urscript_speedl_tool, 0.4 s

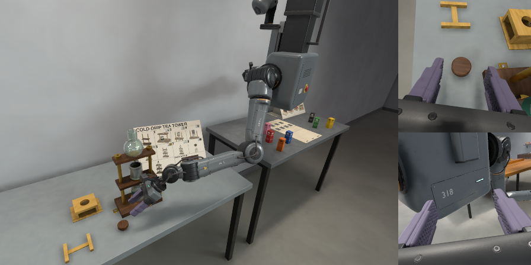R 399 227 1365, 9 -10 -99, -100 -4 -9, 81. L -237 650 632, -72 63 -29, -38 -1 92, 60. Base. Camera 757, 2 42 90, 100 -5 0

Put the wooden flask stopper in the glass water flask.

speedl(in_tool([0.000, 0.000, 0.000, 0.00, 0.00, 0.00]), a=5) # right
rq_move(35) # right
speedl(in_tool([-0.031, -0.002, 0.052, 0.01, 0.01, 0.00]), a=5) # left
rq_move(93) # left
set_base([0.000, 0.000, 0.000])
